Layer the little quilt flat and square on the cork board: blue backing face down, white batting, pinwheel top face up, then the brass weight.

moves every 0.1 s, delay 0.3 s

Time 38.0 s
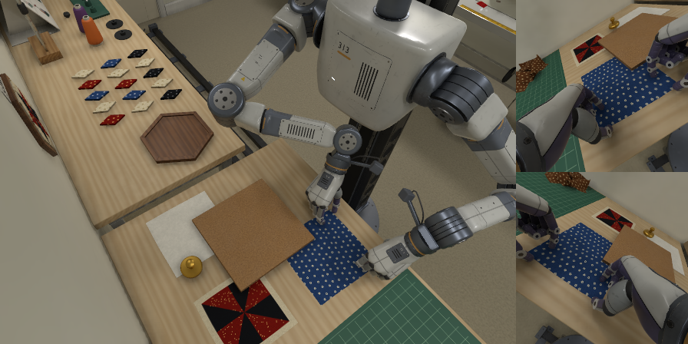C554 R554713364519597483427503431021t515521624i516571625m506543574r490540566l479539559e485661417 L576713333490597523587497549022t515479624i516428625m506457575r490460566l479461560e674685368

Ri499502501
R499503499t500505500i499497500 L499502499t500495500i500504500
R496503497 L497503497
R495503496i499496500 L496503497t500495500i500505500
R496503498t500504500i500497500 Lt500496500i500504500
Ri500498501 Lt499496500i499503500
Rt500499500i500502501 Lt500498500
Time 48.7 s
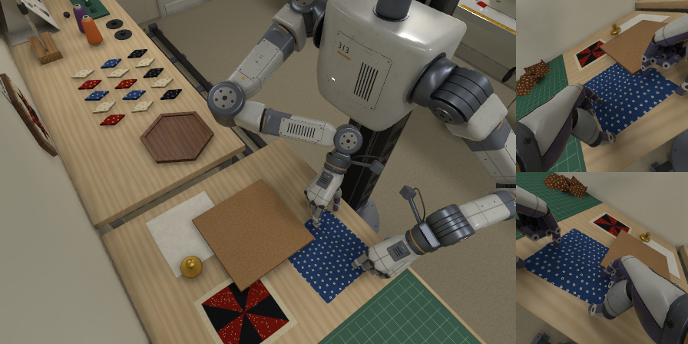C554 R552710362516597481427498432043t515507625i515586625m506543574r490541565l478540558e485660417 L575710333487597521587501549043t515493625i515413626m506456574r490460566l479461560e674685368

R496505497 L499505499
R496505497 L499505499
R496505497 L499506499
R497504498 L499505499
hold
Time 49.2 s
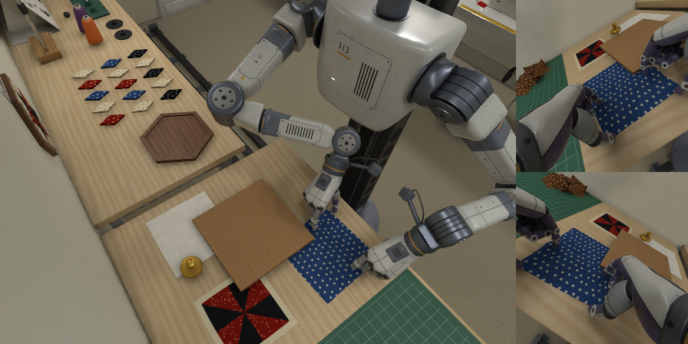C554 R551712361516597481427498432043t515507625i515586625m506543574r490540566l478539559e484660417 L574712332487597521587501549043t515493625i515413626m506456574r490460566l479461560e674685369

hold
R498503498t500504500i500494500 L498502498500500501500t500497500i500504500
R497503497 L496502497
R496502496i500494500 L494502496i500504500
R495502496i500495500 L493502496t500496500i500504500
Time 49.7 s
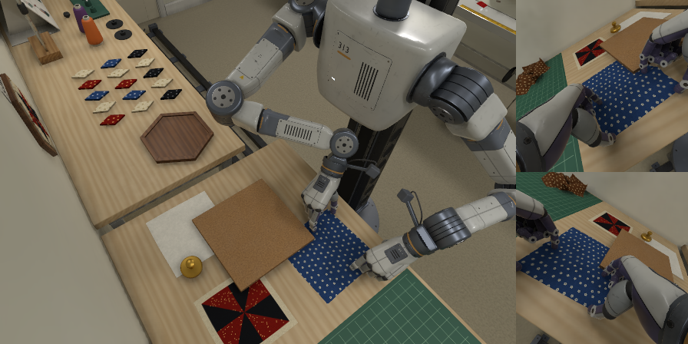C554 R550713361516597481427499431043t515506624i515585625m506543574r490540566l478539559e484660418 L574713332487597521587501549044t515494625i515414626m506456574r490460566l479461560e673686368

R495502496i500495500 L493502496i501504500
R496502496t500505500i500495500 L495502497i500505500
R497502497t499500500i500496500 Lt499501500i500505500
Ri500496500 Li500506500
Ri500496500 Li500506500
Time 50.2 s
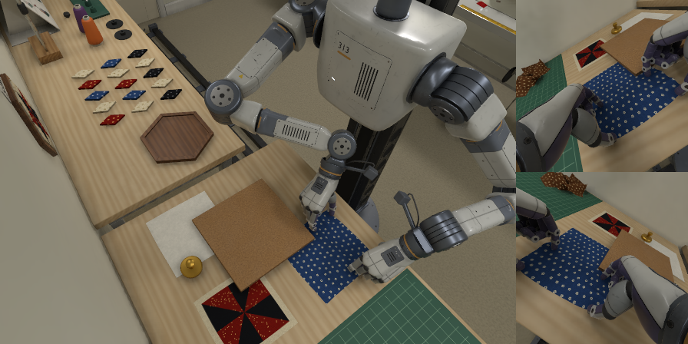C554 R549713359516597481427499431037t516507624i515575625m506543574r490540566l478539559e483659418 L571713330487597521587501549040t516494625i515422626m506456574r490460566l479461560e671687365

Ri500496500 Li500506500
Ri500496500 Li500506500
Ri500496500 Li500507500
Ri500496500 Li500507500
Ri500496500 Li500507500
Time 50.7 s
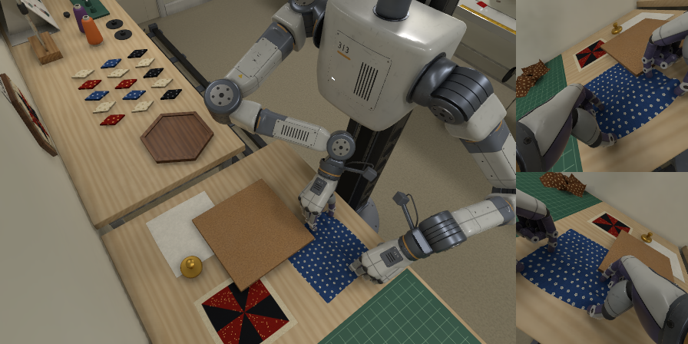C554 R548713359516597481427499432036t516506624i516570625m506543574r490540566l478539559e483659418 L571713330486597521587502549036t516495625i515431626m506456574r490460566l479461560e671687365

Ri500496500 Li500507500
Ri500496500 Li501507500
Rt501518500 Li501507500
Rt501519500 Li501507500
Li501507499
